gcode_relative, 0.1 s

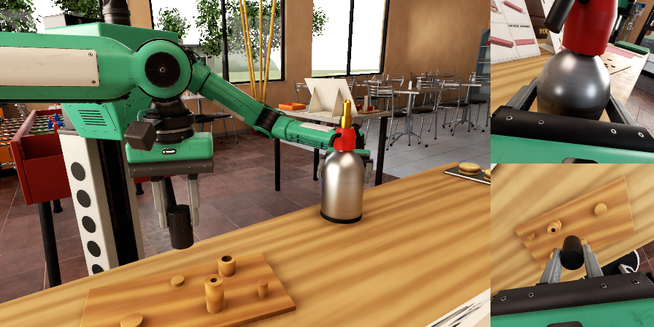R 518 -417 162, 0 0 -100, -88 -47 0, 33. L 699 -2 107, 1 -99 -14, -100 -1 0, 99. Camera 781 -760 370, -39 87 -29, 92 40 -4

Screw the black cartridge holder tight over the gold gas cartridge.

T1 G91 G1 X7.5 Y19.4 Z10.1 A-0.1 B-0.1 C4.4 S0.2
T2 G91 G1 X0.0 Y0.1 Z0.0 A0.0 B0.0 C0.0 S89.1
